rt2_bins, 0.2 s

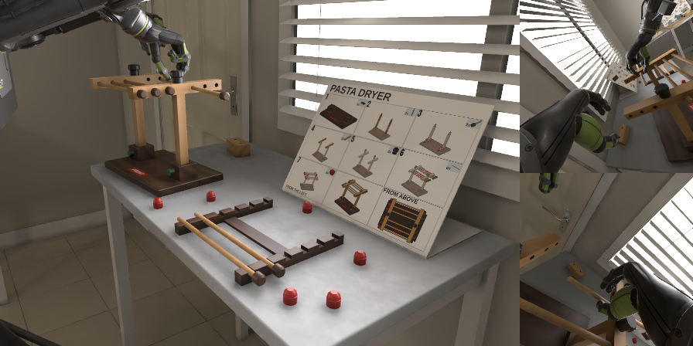R 475 81 284, 24 9 -97, 91 33 25, 22, tips 15 28 125, 23 65 126, 6 65 125, -10 40 66, -22 39 60. L 472 355 337, 24 -35 -91, -52 75 -42, 46, tips 15 -16 124, 23 -77 125, 6 -77 125, -10 -40 66, -21 -39 59. Base. Camera 257 -1054 401, 35 88 -33, 93 -37 0

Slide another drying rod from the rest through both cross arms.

0 129 130 121 128 128 128 198 128 128 128 128 128 128 128 128 128 128 128 128 128 128 128 128 128 128 128 128 128 132 128 128 128 128 128 128 128 128 128 128 128 128 128 128 128 128 128 128
